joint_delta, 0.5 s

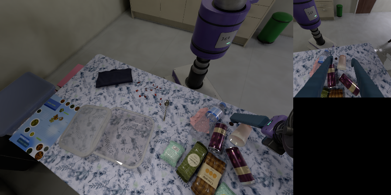R joints 29 61 64 16 81 27, 721 -262 144, -23 44 -87, 88 47 0, 110. Torso joints 205. Camera 794 -712 720, -52 10 -85, 27 96 -5

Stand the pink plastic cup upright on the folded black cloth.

R492538528507435487466
